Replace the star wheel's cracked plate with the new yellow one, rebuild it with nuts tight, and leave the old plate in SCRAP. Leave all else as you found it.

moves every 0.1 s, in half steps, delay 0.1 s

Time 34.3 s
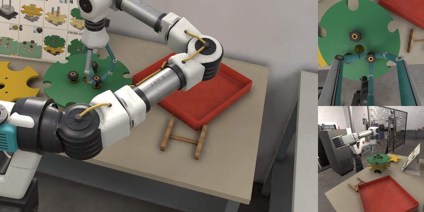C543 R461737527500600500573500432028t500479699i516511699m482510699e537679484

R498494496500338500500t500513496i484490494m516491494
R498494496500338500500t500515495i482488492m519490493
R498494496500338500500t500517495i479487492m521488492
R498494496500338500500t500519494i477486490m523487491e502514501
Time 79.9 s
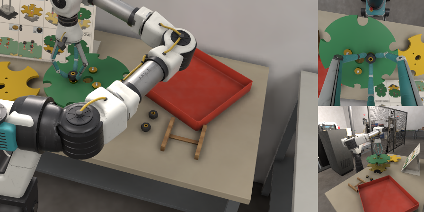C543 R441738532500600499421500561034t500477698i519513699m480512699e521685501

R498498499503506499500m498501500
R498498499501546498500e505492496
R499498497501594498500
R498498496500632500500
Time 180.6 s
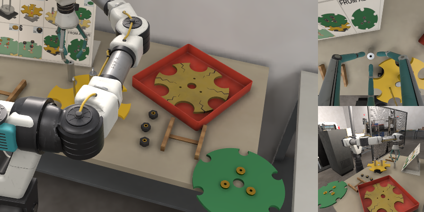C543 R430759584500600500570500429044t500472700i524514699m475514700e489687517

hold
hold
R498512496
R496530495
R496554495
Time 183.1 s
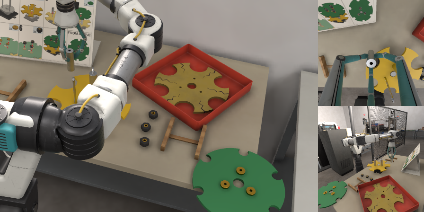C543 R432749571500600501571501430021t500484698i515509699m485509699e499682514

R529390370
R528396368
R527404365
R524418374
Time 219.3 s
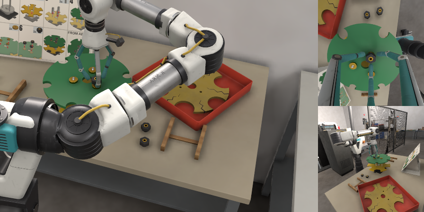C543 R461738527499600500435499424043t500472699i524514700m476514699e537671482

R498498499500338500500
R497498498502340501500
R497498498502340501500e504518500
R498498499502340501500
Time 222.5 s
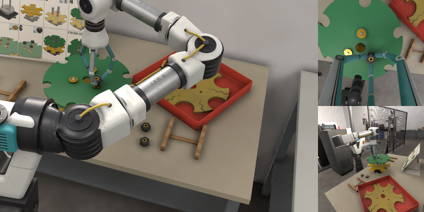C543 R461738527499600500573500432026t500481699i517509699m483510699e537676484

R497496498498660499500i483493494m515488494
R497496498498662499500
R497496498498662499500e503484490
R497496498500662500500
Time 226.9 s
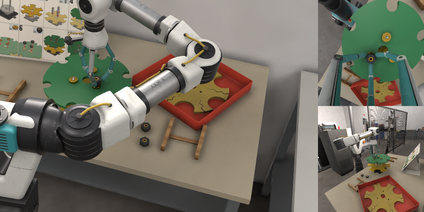C543 R461738527500600499502501600034t500476699i520512699m480512699e537683486

R497498498500506500500t500504501i497498501m503498501e503496495
R497498498498578499500t500503501i502501501m498502501e504488493
R497498498498628499500t500505500
R498498499499650497500t500506497i492495497m508495497
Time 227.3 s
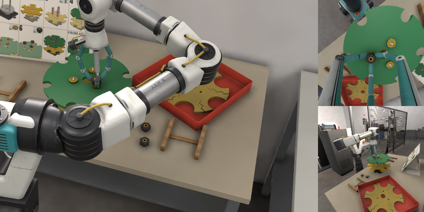C543 R461738527500600499497501600031t500479700i519511700m481512700e537682486

R498498499501658498500t500512495i483490494m517489494
R498498499501660498500t500519493i474485490m525485491e505490491
R497496498500660500500t500514496i482491494m516491495
R497496498500660500500t500514496i482491494m517491494e507484488
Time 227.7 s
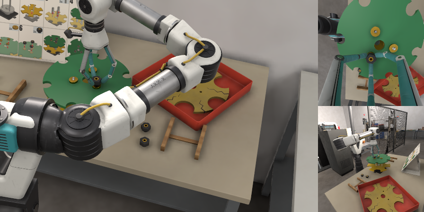C543 R461739527500600499567501574027t500480699i518509699m483510699e537681485

R498496499500662500500t500513496i483491494m515491494
R498496499498662499500
R498496499498662499500
R498496499500662500500e503484490
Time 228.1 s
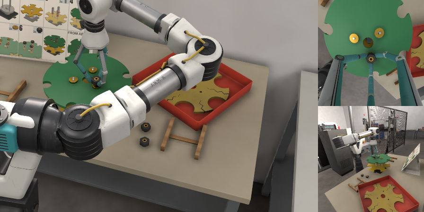C543 R461739527500600499600500495027t500480699i518510699m483510699e537679484

R497496498500662500500
R498496496501660498500
R497496498498660499500e505482491
R497496498498660499500
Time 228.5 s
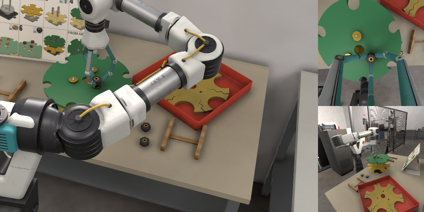C543 R461739527499600500558500419027t500480699i518510699m483510699e537676483

R497496498498662499500
R498496496500662500500
R497496498500662500500e502482489
R497496498500662500500i483490494m515490494
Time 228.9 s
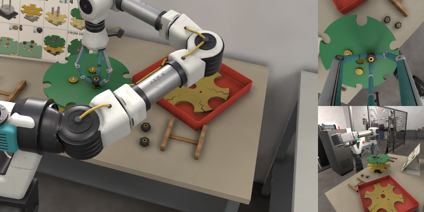C543 R461739527499600500473499404027t500480699i518510699m483510699e537674483

R497496498498662499500
R497496498498662499500
R497496498498660499500i482489493m517489494e500482493
R497496498498654499500t500510498i487493496m512492496
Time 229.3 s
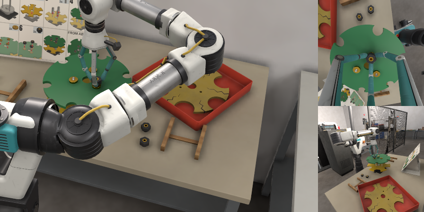C543 R461739527499600500408499461027t500480699i518509699m483510699e537671482

R497496498500622500500t500503499i496497499m504497499
R497496498500582500500t500499500i501500500m499500500
R497496498500544500500i501501500m499501500
Rt500499500i501502500m498501500
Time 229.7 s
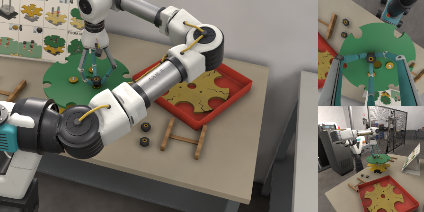C543 R461739527499600500405499532030t500478699i519509699m482510699e537668481

Rt500498500i501502500m498501500
Rt500495500i504503500m496502500
Rt500494500i504503500m496502500
Rt500497500m497502500
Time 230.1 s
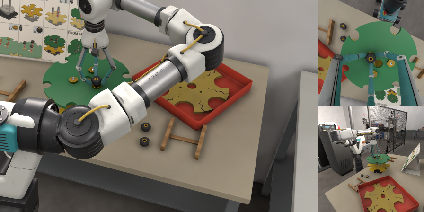C543 R461738527499600500408499540036t500475699i521512700m479512699e537668481

R499498497500494500500m498501500
R499498497500456500500
R498498499500410500500e505512499
R498500499500374500500
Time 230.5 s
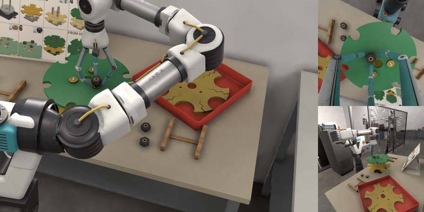C543 R461738527499600500406499534043t500472699i524514700m476514699e537668481

R497498498502356501500
R497498498502348501500
R498498499502346501500e508518498
R498498499503346499500
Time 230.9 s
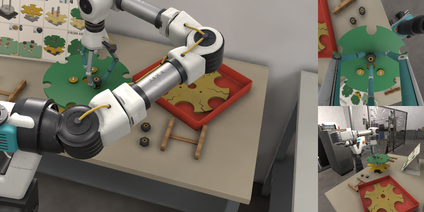C543 R461738527499600499412499452044t500472699i524514700m476514699e537672482

R498498499503346499500
R498498496502344501500
R497498498500344500500
R498498499500344500500e503518502
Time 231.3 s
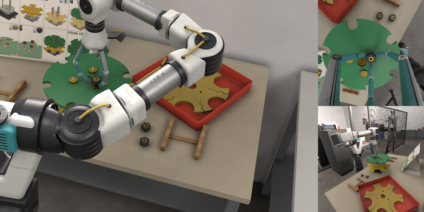C543 R461738527499600500469499405044t500472699i524514700m476514699e537673483

R497498498502346501500
R497498498502346501500
R498498499502346501500e505518499
R498498499502344501500
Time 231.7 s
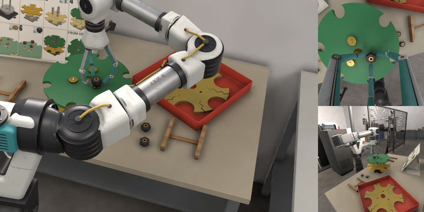C543 R461739527499600499552500414044t500472699i524514700m476514699e537676484

R497498498502344501500
R497498498502344501500e501518503
R498498499503346499500
R497498498502346501500
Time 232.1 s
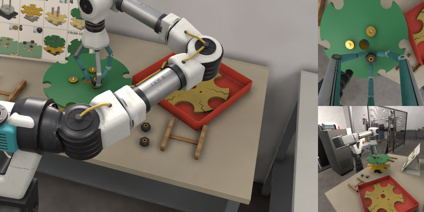C543 R461739527499600499599501484044t500472699i524514700m476514699e537679484

R498498496500346500500e502514501
R497496498500344500500
R497496498500344500500
R497498498502344501500e504512498
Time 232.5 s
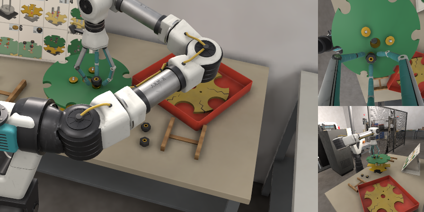C543 R461738527500600499577501564044t500472699i524514700m476514699e537681485

R498498499502346501500t500502500i498499500m502499500
R499498497502346501500t500507500i493496500m506496500
R498498499500350500500t500501500i498499500m501499500
R497498498500380500500t500507498i491495497m509495497
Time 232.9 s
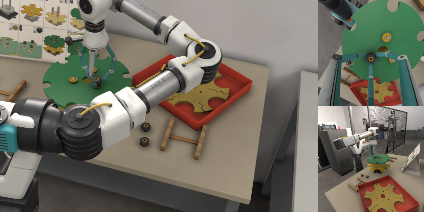C543 R461738527499600500501500600038t500475699i522512700m478513699e537683486

R497498498501422498500t500503500i497498500m503499500
R497498498501496498500i497498501m503499501e502496497
R497498498500564500500t500501500i497497499m503499500e504492493
R498498499500614500500t500508497i487492495m513493495
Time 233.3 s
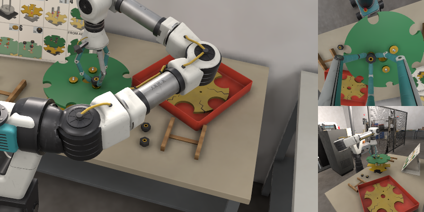C543 R461738527500600500457500590030t500479699i518510700m482511700e537684486

R498498499500636500500t500514495i480490492m519488492
R499498497500644500500t500514495m518487492e505492491
R498496496498646499500i479492493
R497496498498648499500i479492492m518486492
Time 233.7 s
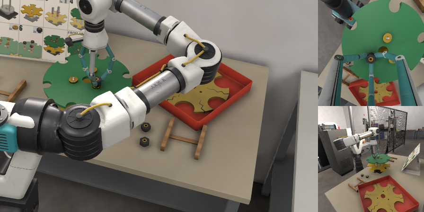C543 R461739527500600500518500598026t500480698i517508699m484511698e537683486

R498496499498648499500t500513496i478491492e506484490
R497496498500648500500t500515495i477490491m520485491
R498496496500648500500m520485491
R498496496500648500500
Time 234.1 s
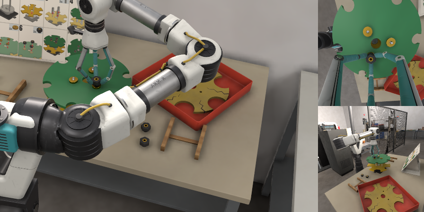C543 R461739527500600499585501553026t500480698i516509698m483510698e537680485

R498496496498648499500
R497496498498650499500e501486494
R497496498498650499500
R497496498498648499500
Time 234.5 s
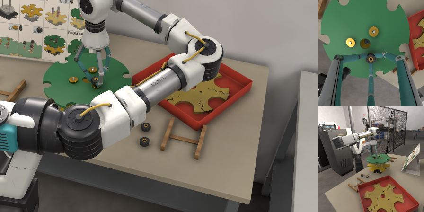C543 R461739527499600499597501474026t500480698i516509698m483510698e537679484

R497496498500648500500i477491491m520484491
R497496498500648500500e505484491
R497496498501648498500
R497496498498648499500
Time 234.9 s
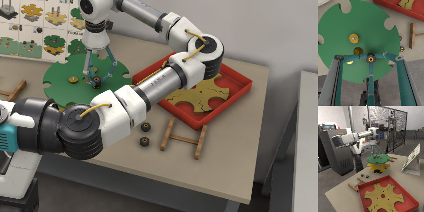C543 R461739527499600499547500412026t500481698i516509698m483510698e538677483

R497496498498648499500
R497496498498648499500e503484490
R497496498500648500500
R496496500500650500500
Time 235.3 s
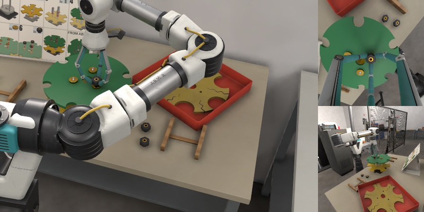C543 R461739527499600499467499406026t500481698i516509698m483510698e538674483

R496498500500646500500t500511497i481493494m517487493
R496496500498616499500t500504499i493497498m506495498e502484492
R496496500498580499500t500499500i500501500m499500500
R498498499500544500500i500501500m498500500
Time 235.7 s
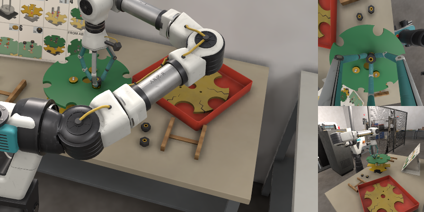C543 R461739527499600500408499462027t500479698i518508699m483511699e537670482

R498498499t500499500i500502500m497500500
Rt500499500i500502500m498501500
Rt500497500i502503500m497501500
Rt500497500i502503500
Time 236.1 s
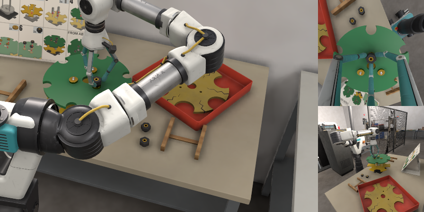C543 R461739527499600500403499474032t500478698i520510699m481512699e537670481

Rt500498500
R497498498500480500500t500499500i502502500m498501500
R497498498501440498500t500498501i502502500m498501501
R497498498501402498500i502501500m498501501
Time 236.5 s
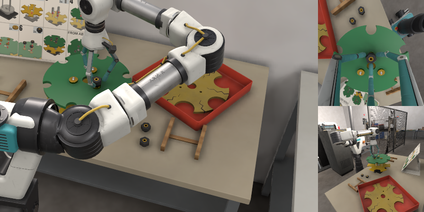C543 R461739527499600500405499469039t500475698i522513699m478513699e537670482

R499498497500378500500t500498501
R499498497500366500500i501500500m499501500e505516499
R498498499500364500500t500499500
R497498498502362501500
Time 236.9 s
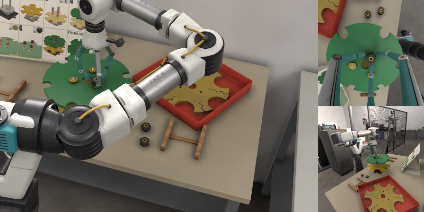C543 R461739527499600500436499423043t500472699i524514699m476514700e537673482

R497498498502362501500
R497496498502360501500
R499498497502360501500e505518499
R498498499503362499500
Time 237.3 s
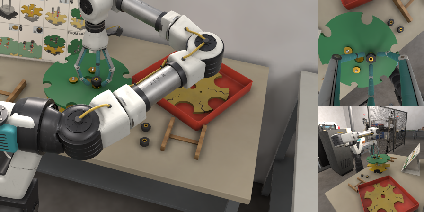C543 R461739527499600499508499400044t500472699i524514699m476514700e538675483

R498498499501362498500
R497498498500380500500t500505500i496498500m504497500
R497498498500416500500t500510500i491495500m509494500
R497498498500452500500t500504499i495497499m506496498
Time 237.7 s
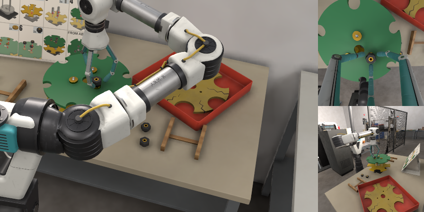C543 R461739527499600499574500432042t500473699i523514699m476514700e537677484

Rt500516495i480488493m521488492
R497496498500494500500t500529488i464479482m537479482
R497496498t500538483i453473473m548473473
hold
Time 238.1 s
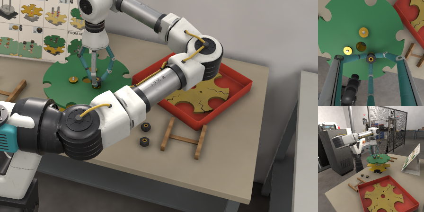C543 R461739527499600499586500449026t500481698i516510698m483509698e537678484

hold
Rt500536485
Ri453473473
R499494497
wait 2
R499494497500522500500e505492491
R499494497500544500500
R498494499500562500500
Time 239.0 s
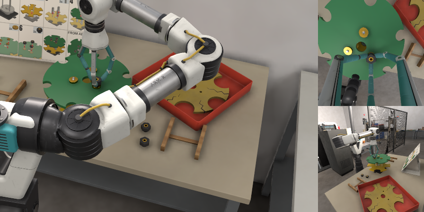C543 R461739527499600499585500447024t500482697i516509698m484509698e537678484

R498494499500570500500
R498494499500574500500
R498494499501574498500i451476473m544471474
R499494497501574498500
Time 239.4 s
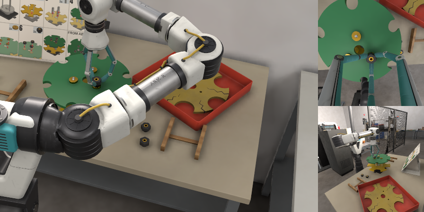C543 R461739527499600499561500421024t500482697i518508698m486511698e537677484

R499494497500574500500
R501494498500576500500t500536485i450478472m542469474e505490491
R501494498500576500500
R501494498500576500500i449480473m541468474
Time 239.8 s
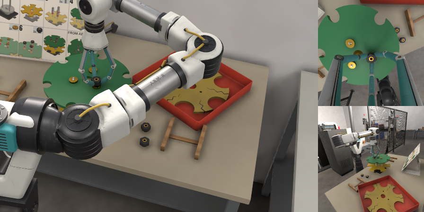C543 R461739527499600499525499403025t500482697i519507698m487511698e537676483

R501494498500572500500
R501494498500560500500i448481472m540467474
R501494498501546498500
R502494497501536498500i446483472m538465474
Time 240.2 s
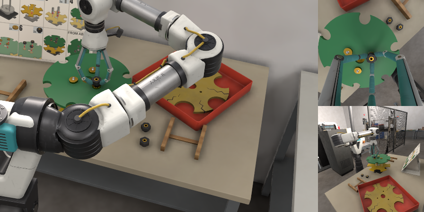C543 R461739527499600499488499401025t500482697i519506698m487512698e538675483

R502494497500530500500
R502494497500528500500i445484472m538464474
R502494497500528500500
R499498497500500500500t501535485i445486472m537463474
